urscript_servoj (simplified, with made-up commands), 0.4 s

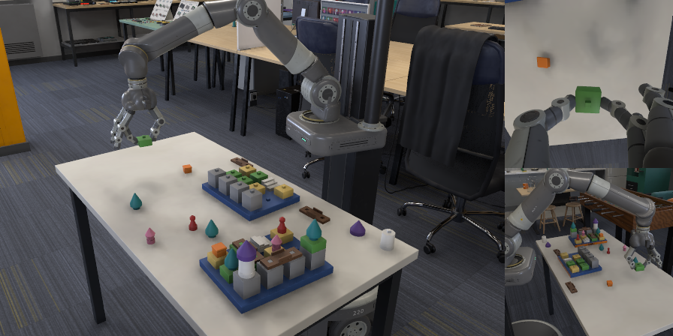R joints 7 38 -1 78 -21 76 -35, 696 -82 140, 0 0 -100, 99 11 0, 38, tips 0 -34 176, 30 95 176, 0 28 178, -30 95 176. Torso joints 630. Base. Camera 854 1399 684, -32 -85 -42, -94 35 0
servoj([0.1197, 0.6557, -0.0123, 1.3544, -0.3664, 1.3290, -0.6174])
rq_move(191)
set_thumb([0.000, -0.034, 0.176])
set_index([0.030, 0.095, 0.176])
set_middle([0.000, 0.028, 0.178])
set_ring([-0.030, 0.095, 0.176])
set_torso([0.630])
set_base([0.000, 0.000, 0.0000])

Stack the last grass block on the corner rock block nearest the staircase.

servoj([0.0208, 0.5306, 0.0137, 1.5698, -0.3458, 1.2287, -0.4976])
rq_move(215)
set_thumb([0.000, -0.022, 0.173])
set_index([0.030, 0.096, 0.176])
set_middle([0.000, 0.009, 0.172])
set_base([0.000, 0.000, -0.0001])
